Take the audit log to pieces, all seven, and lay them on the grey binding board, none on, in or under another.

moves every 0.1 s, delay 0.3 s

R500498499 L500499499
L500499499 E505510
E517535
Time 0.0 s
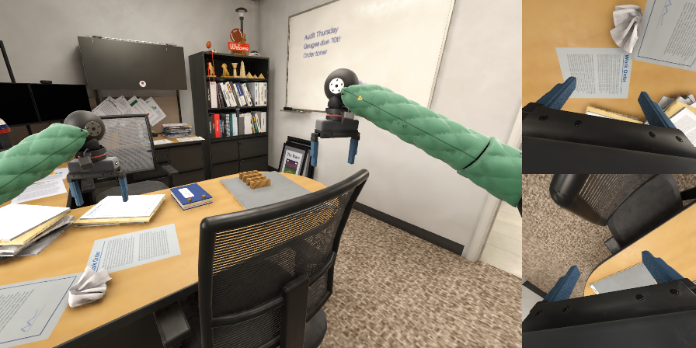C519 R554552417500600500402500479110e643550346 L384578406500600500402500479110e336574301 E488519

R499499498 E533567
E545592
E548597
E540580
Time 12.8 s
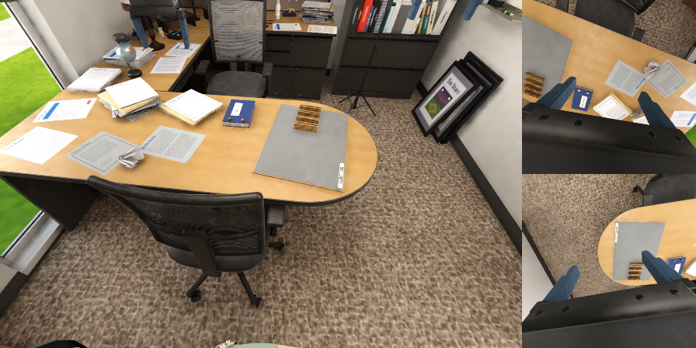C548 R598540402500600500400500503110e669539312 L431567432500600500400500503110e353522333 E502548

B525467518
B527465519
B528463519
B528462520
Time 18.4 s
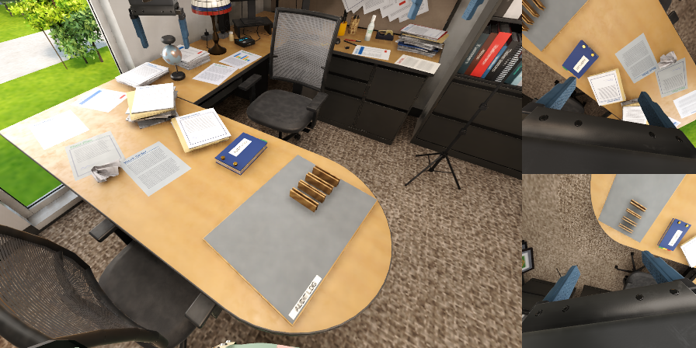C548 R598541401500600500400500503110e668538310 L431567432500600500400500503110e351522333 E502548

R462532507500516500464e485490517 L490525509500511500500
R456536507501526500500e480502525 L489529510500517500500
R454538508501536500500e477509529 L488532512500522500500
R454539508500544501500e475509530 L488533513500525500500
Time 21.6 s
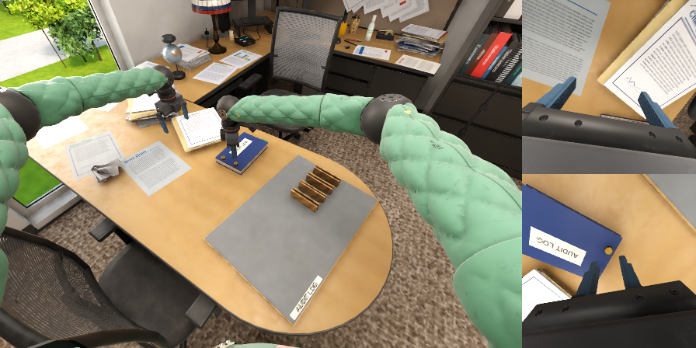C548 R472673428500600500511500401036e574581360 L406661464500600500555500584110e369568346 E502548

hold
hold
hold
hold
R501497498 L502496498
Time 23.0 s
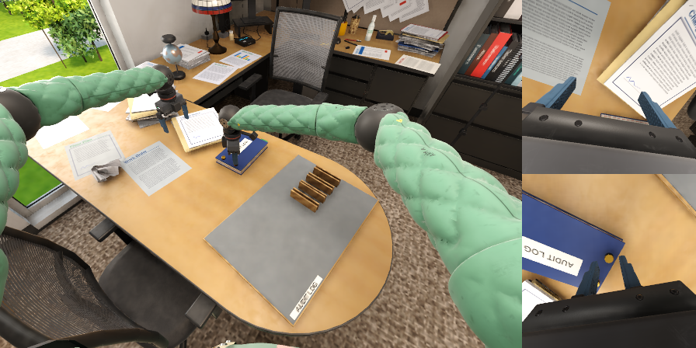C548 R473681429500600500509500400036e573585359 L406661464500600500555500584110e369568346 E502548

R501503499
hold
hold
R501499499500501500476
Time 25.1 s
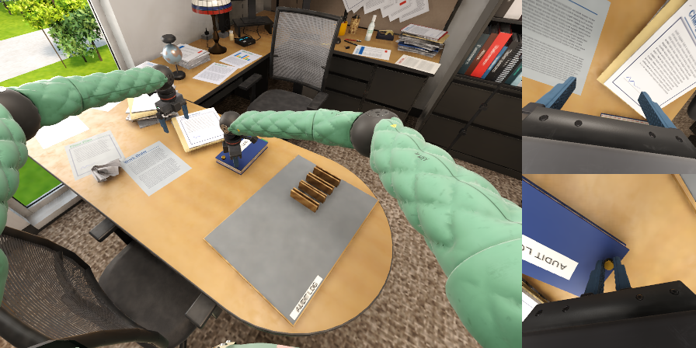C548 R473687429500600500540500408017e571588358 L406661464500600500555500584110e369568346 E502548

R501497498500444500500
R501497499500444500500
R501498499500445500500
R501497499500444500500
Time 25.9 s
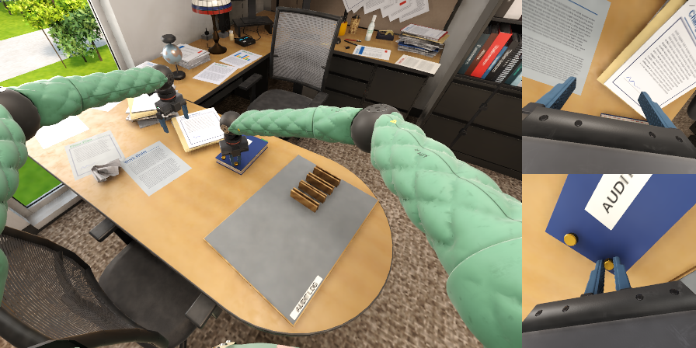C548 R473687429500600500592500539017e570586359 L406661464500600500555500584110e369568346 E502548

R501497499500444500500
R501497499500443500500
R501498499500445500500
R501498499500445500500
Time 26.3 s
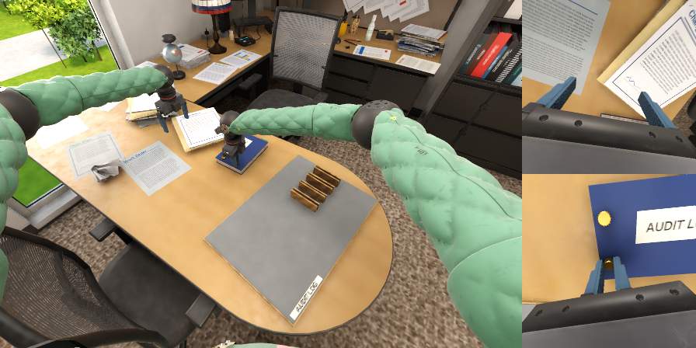C548 R473686429500600500532500595017e570584360 L406660464500600500555500584110e369568346 E502548

R501498499500445500500
R501497499500444500500
R501497499500444500500
R500497499500444500500
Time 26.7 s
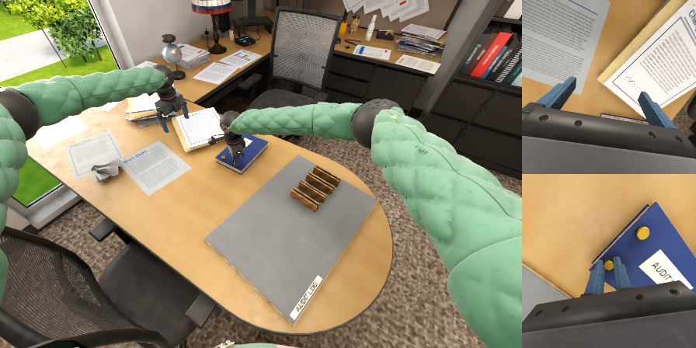C548 R473686429500600500452500588017e570583360 L406660464500600500555500584110e369568346 E502548

R500497499500445500500
R501497499500444500500
R501497499500444500500
R501497499500446500514
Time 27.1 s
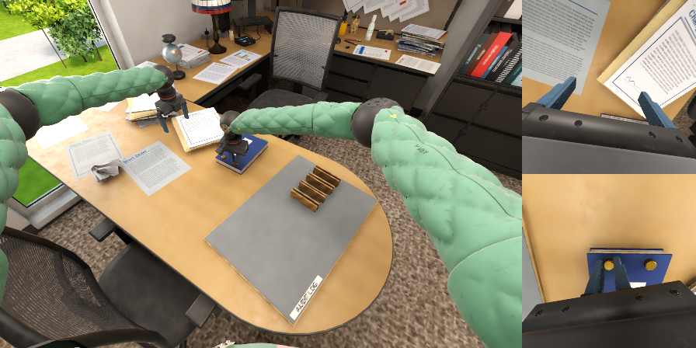C548 R473686429500600500401500513017e570582360 L406660464500600500555500584110e369568346 E502548

R501497499501464500509
R501498499501488500500e487504500
R501498499500517500500
R500498499500540500500
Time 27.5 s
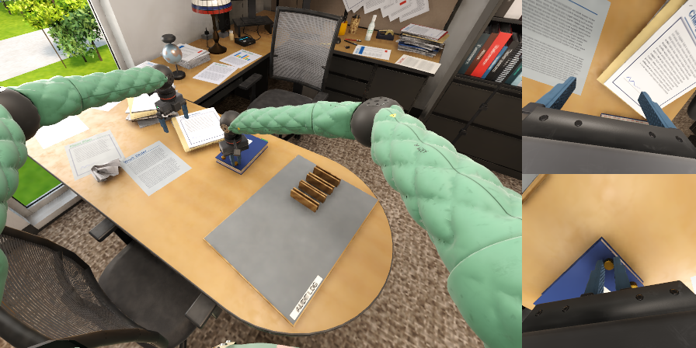C548 R473686429500600500415500447017e570582360 L406660464500600500555500584110e369568346 E502548

R500498499500551500500
R501497499500554500500
R501498498500555500500
R501498498500554500500
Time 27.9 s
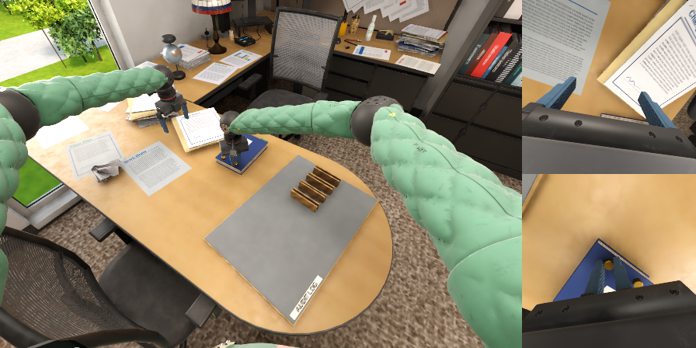C548 R473687429500600500402500478024e569581360 L406661464500600500555500584110e369568346 E502548

R501498499500554500500
R501498499500554500500
R501499499501553500500
R501499499501555500500
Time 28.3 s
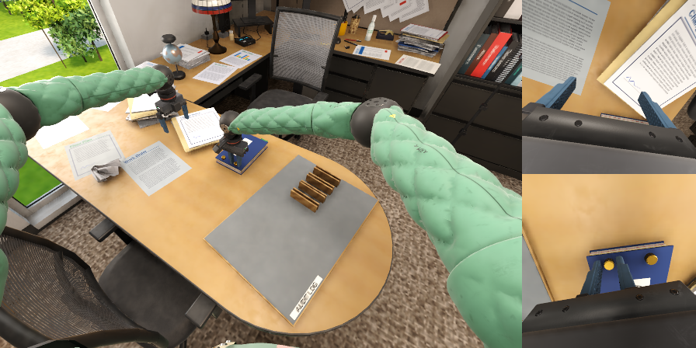C548 R473686429500600500424500565026e569583360 L406661464500600500555500584110e369568346 E502548

R501499499500554501500e489508499
R501498498500555501500
R501497499500554500500
R501498498500555500500
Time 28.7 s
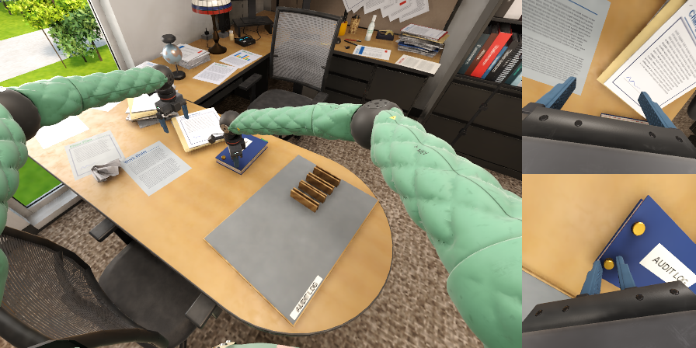C548 R473686429500600500484500599026e570583360 L406661464500600500555500584110e369568346 E502548

R501499499500554500500
R501498499500554500500
R500498499500554500500
R501498499501555500500
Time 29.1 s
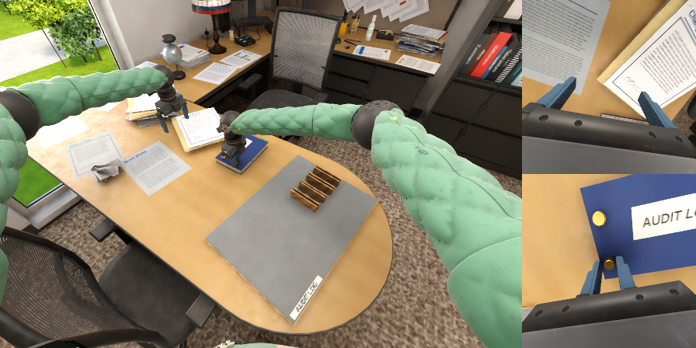C548 R473686429500600500560500580026e570584360 L406661464500600500555500584110e369568346 E502548

R501498499501554500500
R501498499500554500500
R501498499500555500500
R501498499500554500500
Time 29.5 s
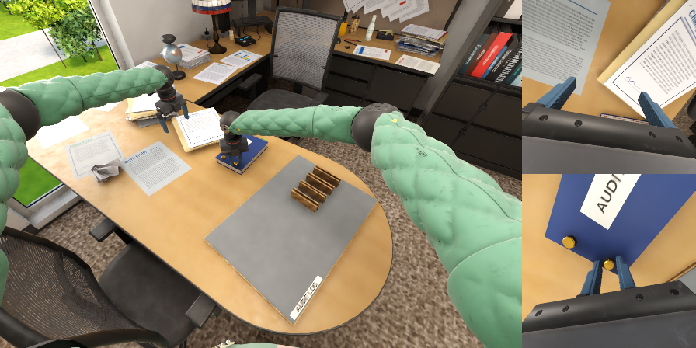C548 R473686429500600501599500511026e571585359 L406661464500600500555500584110e369568346 E502548

R501499498500555500500
R501499498500554500500e489508498
R501498499500553500500
R501497500500554500500
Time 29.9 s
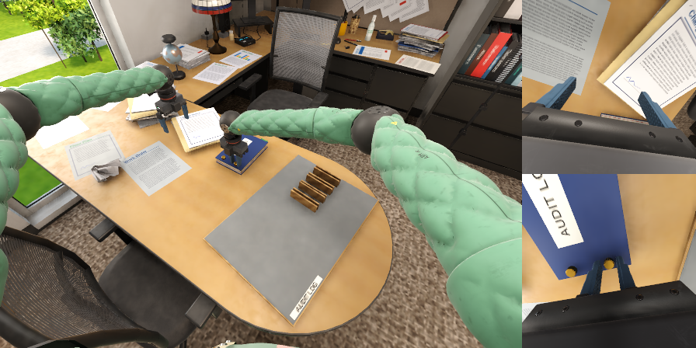C548 R473686429500600500576500435026e571587359 L406661464500600500555500584110e369568346 E502548

R501499499500543500486
R501498499500520500500
R501498499500495500500
R501498499500468500500
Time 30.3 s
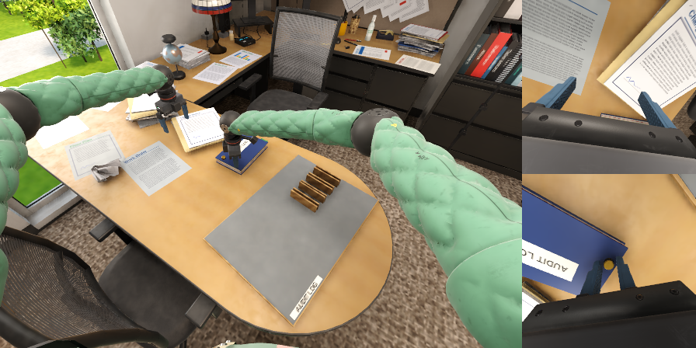C548 R473686429500600500507500400026e571588359 L406661464500600500555500584110e369568346 E502548

R501498499500452500500
R501498499500446500493
R501498498500446500500
R501498498500446500500
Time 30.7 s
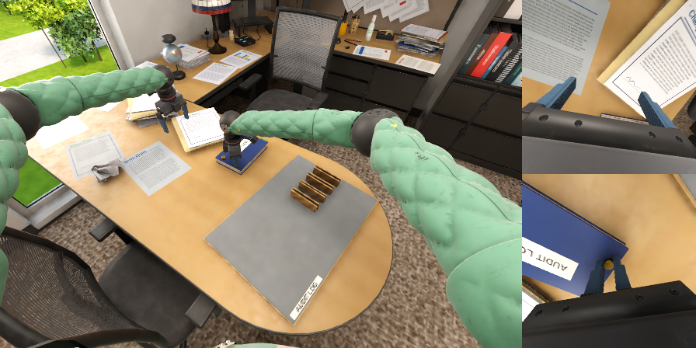C548 R473686429500600500528500404017e571588358 L406661464500600500555500584110e369568346 E502548

R501498499500446500500
R501498499500446500500
R501498499500446500500
R501498499500445500500
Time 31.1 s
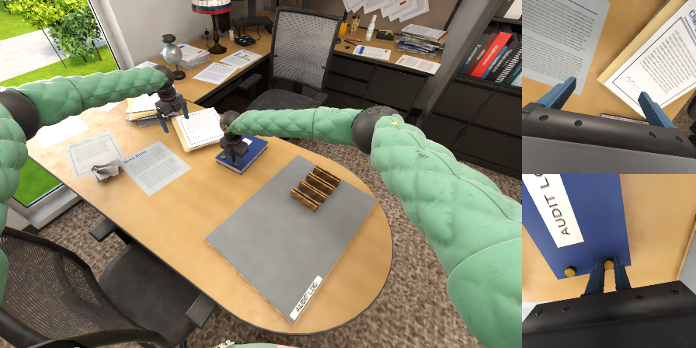C548 R473686429500600500589500454017e571587359 L406661464500600500555500584110e369568346 E502548

R501498499500446500500e488501500
R501498499500446500500
R501498499500445500500
R501498499500445500500
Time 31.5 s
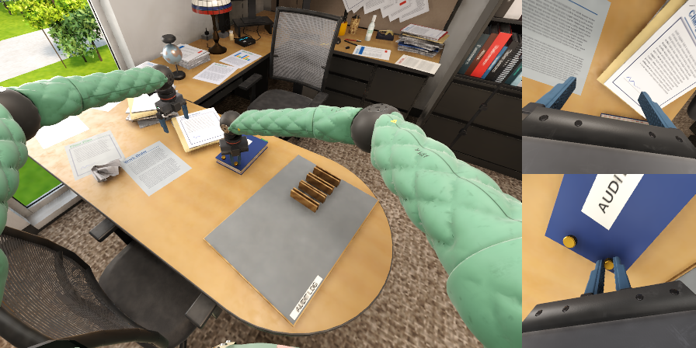C548 R473686429500600500595500532017e570586359 L406661464500600500555500584110e369568346 E502548

R501498499500445500500
R501498499500445500500
R501498499500445500500
R501498499500445500500
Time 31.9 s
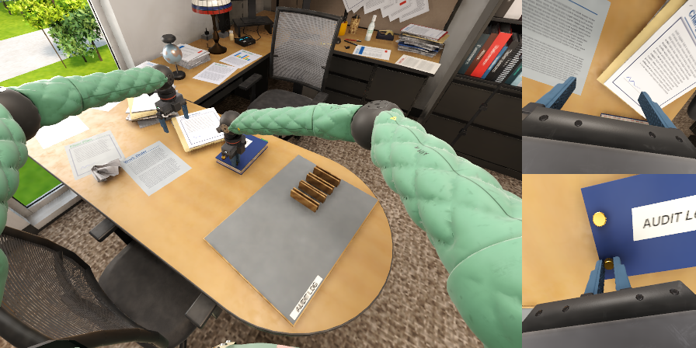C548 R473686429500600500542500591017e570584360 L406661464500600500555500584110e369568346 E502548

R501498499500446500500
R501498499500447500500
R501498499500446500500
R501498499500446500500
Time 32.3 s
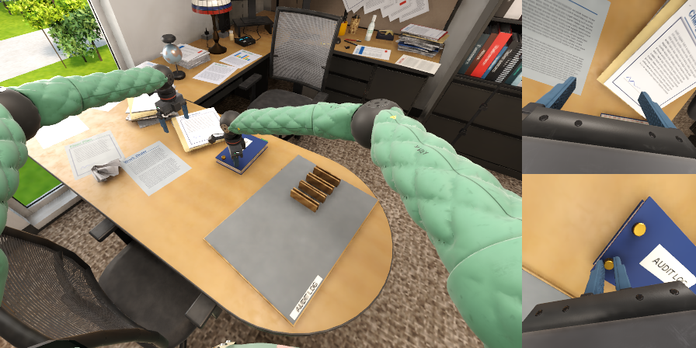C548 R473686429500600500462500592017e570583360 L406661464500600500555500584110e369568346 E502548

R501498499500445500500
R501498499500446500500
R501498499500446500500
R501498499500445500500e488503499
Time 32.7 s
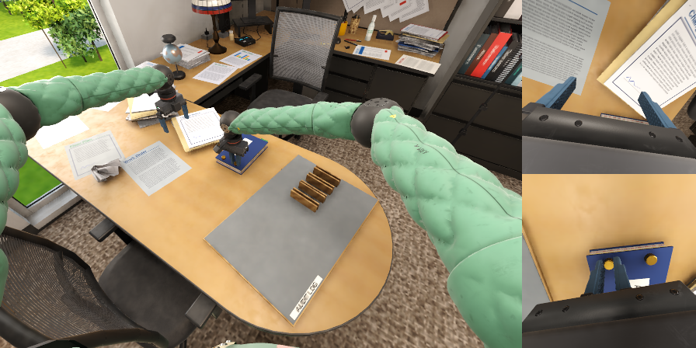C548 R473686429500600500407500536017e570583360 L406661464500600500555500584110e369568346 E502548

R501498499500450500515
R501498499501470500509
hold
hold
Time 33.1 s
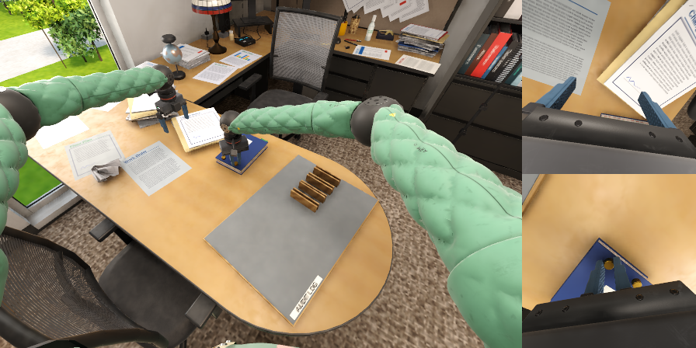C548 R473686429500600500409500458017e569582360 L406661464500600500555500584110e369568346 E502548

hold
hold
hold
hold
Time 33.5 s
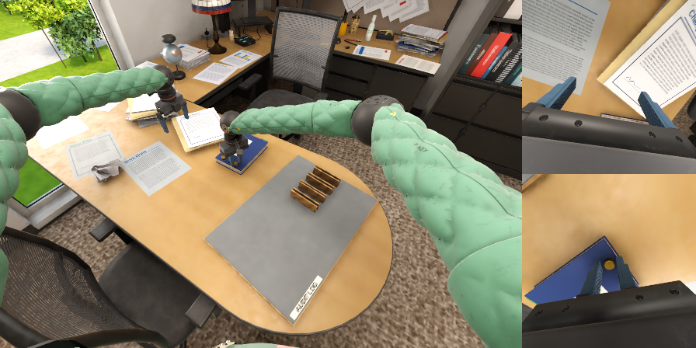C548 R473686429500600501418500443026e569581360 L406661464500600500555500584110e369568346 E502548

R500498499500523500500
R500498499500546500500
R501498498500554500500
R501498498500554501500
R501498499500554501500
R501498499500555500500
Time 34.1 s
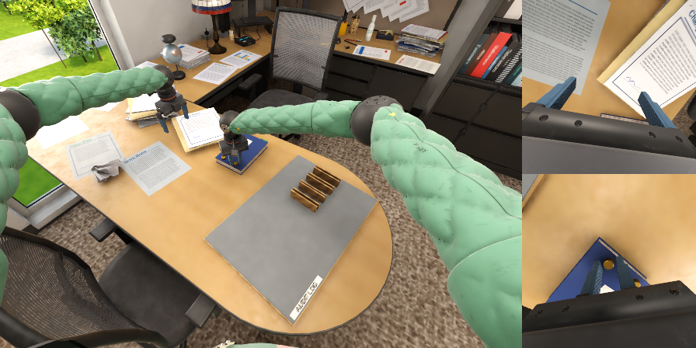C548 R473686429500600500404500473026e569581360 L406661464500600500555500584110e369568346 E502548

R501498499500554500500
R501499499500555500500e488506499
R501499499500555500500
R500498499500554500500
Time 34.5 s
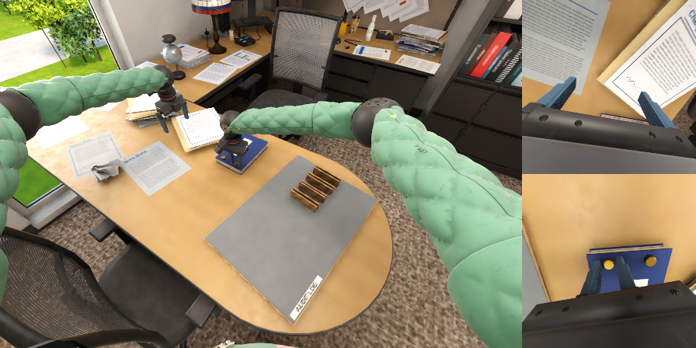C548 R473686429500600500414500551026e570582360 L406661464500600500555500584110e369568346 E502548

R501498498500554500500
R501498498501555500500
R501498499501554500500
R501498499500553501500
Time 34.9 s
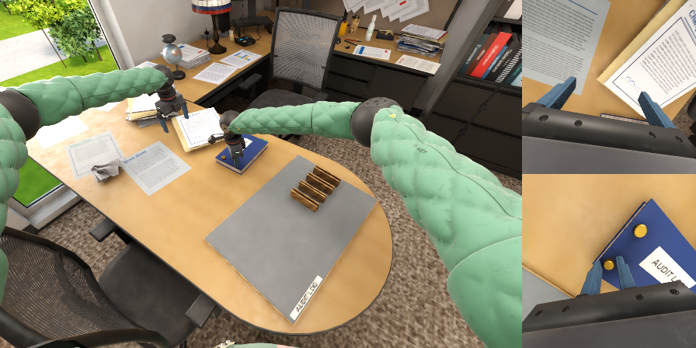C548 R473686429500600500488500599026e570583360 L406661464500600500555500584110e369568346 E502548

R501499499500554501500
R501499499500554500500
R501498499500554500500
R501498499500555500500
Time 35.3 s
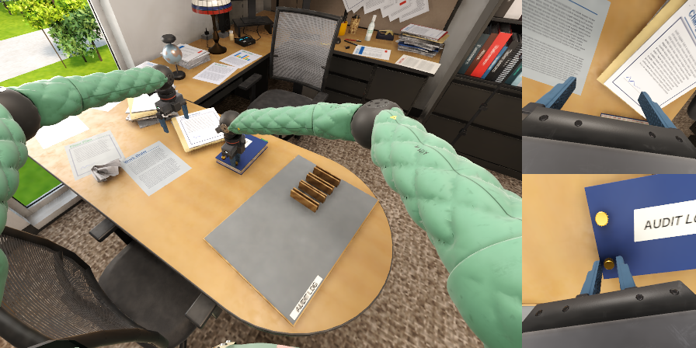C548 R473686429500600500556500583026e570584360 L406661464500600500555500584110e369568346 E502548

R501498499500554500500
R501498499500554500500
R501498499500554500500
R501498498500553500500
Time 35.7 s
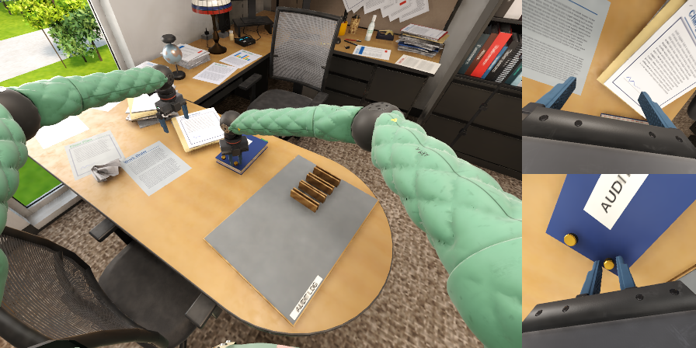C548 R473686429500600500599500516026e571585359 L406661464500600500555500584110e369568346 E502548

R501498498500555500500
R501499499500555500500
R501499499500554500500e487507499
R501498499500554500486
